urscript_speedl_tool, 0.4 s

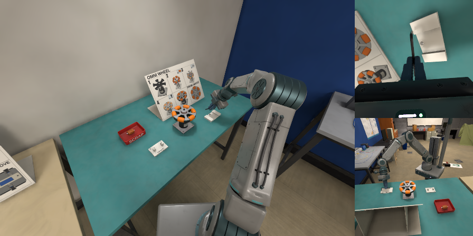R 218 550 688, -32 89 31, 37 42 -83, 4. Base. Head -2 43. Camera 621, 0 68 73, 100 0 0

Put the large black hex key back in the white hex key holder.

speedl(in_tool([0.012, 0.043, 0.052, 0.04, 0.00, -0.53]), a=5)
rq_move(255)
set_base([0.000, 0.000, 0.000])
set_head([0.00, 0.00])
